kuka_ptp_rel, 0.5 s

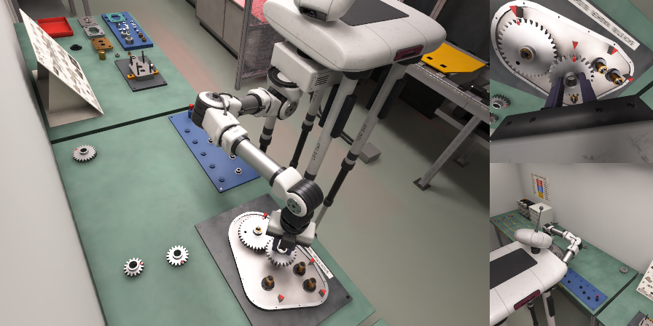R joints -8 108 -89 94 -72 90 59, 537 440 87, 0 0 -100, -67 74 0, 29. Torso joints 575. Base. Camera 922 681 832, -45 -53 -72, -84 53 13

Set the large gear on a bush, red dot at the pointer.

PTP_REL {A1 0.08, A2 -0.85, A3 -0.94, A4 0.62, A5 -0.91, A6 -1.02, A7 0.24}
GRIP(1.2)
